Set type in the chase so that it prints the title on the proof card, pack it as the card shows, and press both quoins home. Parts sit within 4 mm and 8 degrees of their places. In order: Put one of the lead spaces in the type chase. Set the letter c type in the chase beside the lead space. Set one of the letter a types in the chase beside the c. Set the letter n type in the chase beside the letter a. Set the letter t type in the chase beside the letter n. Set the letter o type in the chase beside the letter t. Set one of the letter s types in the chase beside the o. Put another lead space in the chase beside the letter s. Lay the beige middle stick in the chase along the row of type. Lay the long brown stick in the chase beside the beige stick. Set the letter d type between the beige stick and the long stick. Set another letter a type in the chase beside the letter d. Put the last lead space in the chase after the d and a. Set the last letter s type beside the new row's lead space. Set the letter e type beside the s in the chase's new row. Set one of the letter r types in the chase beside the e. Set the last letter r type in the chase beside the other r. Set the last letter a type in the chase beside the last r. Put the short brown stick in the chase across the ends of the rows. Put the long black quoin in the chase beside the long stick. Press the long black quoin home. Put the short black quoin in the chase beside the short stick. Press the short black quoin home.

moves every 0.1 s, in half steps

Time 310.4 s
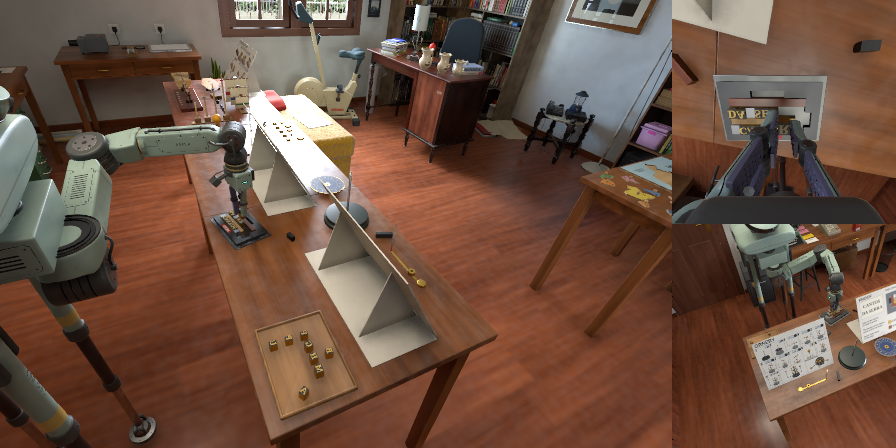C537 R434668485500600499564500423014e347615466

R498532502
R500524500
R500518500
hold
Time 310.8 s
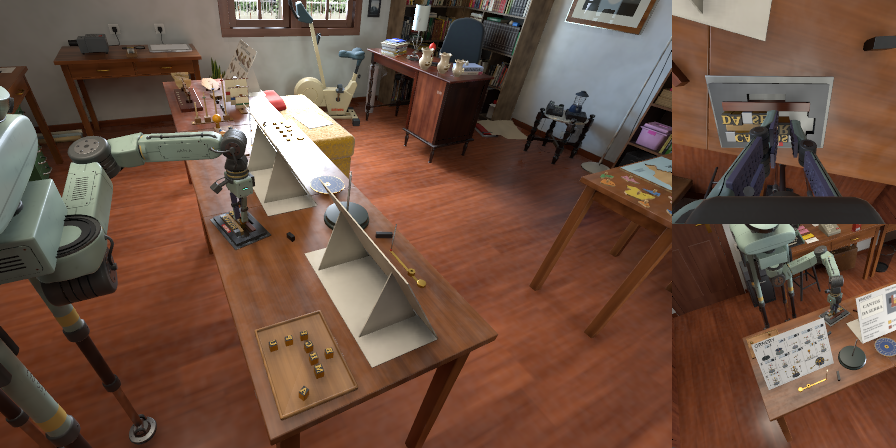C537 R434673485500600500564500423014e347618466

R500502500
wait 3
R502500498
R502502498502500498500
R502506498
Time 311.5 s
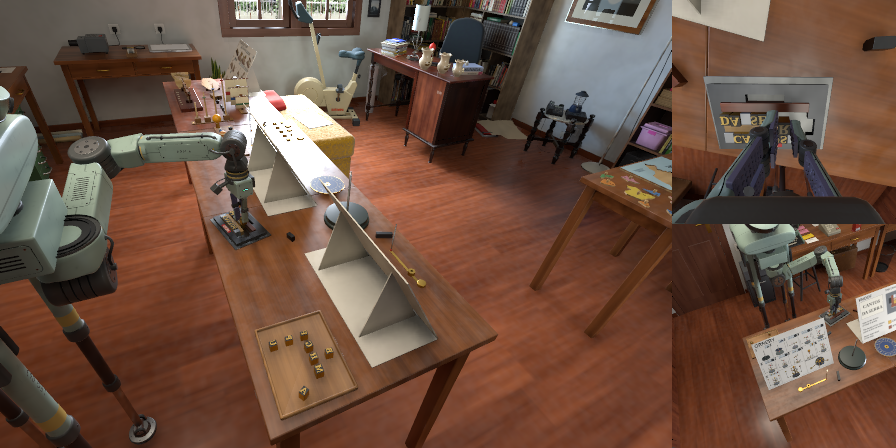C537 R435673485501600500564500423014e346619466

R500508500e496498498
R500508500
R500508500
R500508498
